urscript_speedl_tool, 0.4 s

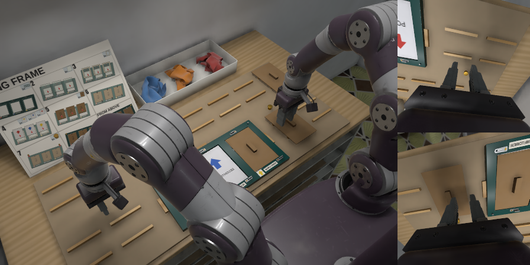R 272 774 681, -1 100 -2, -82 -2 -58, 30. L -240 737 359, 1 100 0, -81 1 -59, 30. Base. Camera 849, -1 78 63, 100 2 0

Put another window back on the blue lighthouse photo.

speedl(in_tool([-0.001, -0.087, 0.012, 0.00, -0.01, -0.02]), a=5) # right
rq_move(174) # right
speedl(in_tool([0.000, -0.001, 0.000, 0.00, 0.00, 0.00]), a=5) # left
rq_move(175) # left
set_base([0.000, 0.000, 0.000])
